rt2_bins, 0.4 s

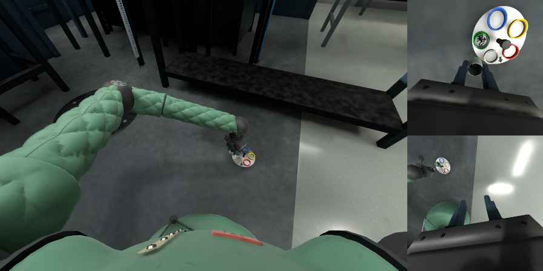R 462 -515 614, 0 1 -100, -8 -100 -1, 41. L 601 -162 77, 0 0 -100, -77 -64 0, 31. Base. Head 0 52. Camera 128 -2 827, 61 0 -79, 0 -100 0

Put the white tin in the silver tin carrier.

0 128 128 128 128 128 128 160 111 101 129 128 128 128 194 128 128 128 128 128
